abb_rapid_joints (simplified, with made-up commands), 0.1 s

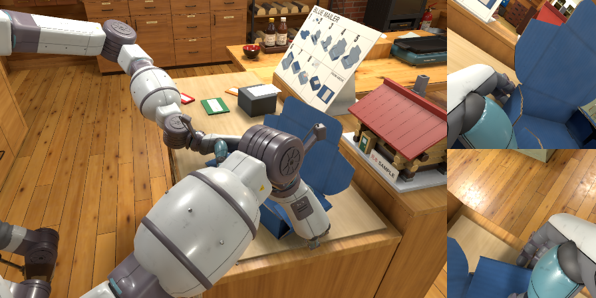R joints 73 45 -32 96 50 -89 115, 836 -318 863, 29 63 -72, 25 -78 -57, 44, tips 22 26 153, 30 90 155, 6 91 155. L joints 103 35 -106 103 160 38 -1, 788 -99 818, 27 -89 -37, -96 -29 0, 119, tips 22 22 147, 30 -138 148, 6 -134 153. Torso joints 385. Base. Camera 538 -760 1388, 21 79 -57, 96 -26 -1
T_ROB_R: MoveAbsJ [72.9,45.4,-31.7,96.4,49.8,-89.3,115.5], v10, fine, tool0;
T_ROB_R: g_MoveTo 44.1;
T_ROB_R: Set_thumb [21.6,26.0,152.9];
T_ROB_R: Set_index [29.9,90.1,154.5];
T_ROB_R: Set_middle [5.7,91.0,154.6];
T_ROB_L: MoveAbsJ [103.5,34.6,-106.0,103.0,160.2,38.3,-1.2], v10, fine, tool0;
T_ROB_L: g_MoveTo 119.0;
T_ROB_L: Set_thumb [21.7,22.4,147.1];
T_ROB_L: Set_index [29.6,-138.1,148.4];
T_ROB_L: Set_middle [5.7,-133.6,152.9];
Set_torso [384.8];
Set_base [0.0,0.0,0.0];

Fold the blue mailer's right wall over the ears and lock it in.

T_ROB_R: MoveAbsJ [73.5,45.2,-33.6,98.5,46.0,-90.8,116.8], v100, fine, tool0;
T_ROB_R: g_MoveTo 43.9;
T_ROB_R: Set_thumb [21.7,26.0,152.9];
T_ROB_R: Set_index [29.8,90.2,154.5];
T_ROB_R: Set_middle [5.7,90.4,154.5];
T_ROB_L: g_MoveTo 118.4;
T_ROB_L: Set_thumb [21.7,21.6,147.9];
T_ROB_L: Set_index [29.7,-137.0,148.9];
T_ROB_L: Set_middle [5.7,-133.6,153.9];
Set_base [0.0,-0.1,0.0];
